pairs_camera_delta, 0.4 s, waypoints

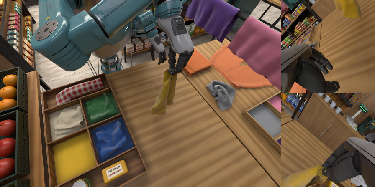R 102 -78 386, -1 60 80, 35 75 -56, 0, tips 12 43 122, 18 53 125, 3 51 123. L 96 -197 751, 3 58 81, -71 -56 42, 30, tips 15 -24 124, 21 -70 125, 4 -69 125. Base. Camera 1379, 4 -53 -85

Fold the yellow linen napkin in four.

R: position x=+7 y=-23 z=+12 rotation rx=+0.2 ry=-3.5 rz=-5.5 grip=+1 thumb thumb_x=+6 thumb_y=+20 thumb_z=-9 index index_x=+2 index_y=-16 index_z=-7 middle middle_x=+1 middle_y=-5 middle_z=-3 | L: position x=+0 y=+0 z=+0 grip=+1 thumb thumb_x=+0 thumb_y=+0 thumb_z=+0 index index_x=+0 index_y=+0 index_z=+0 middle middle_x=+0 middle_y=+0 middle_z=+0 | base forward=+0 left=+0 turn_left=+0.0
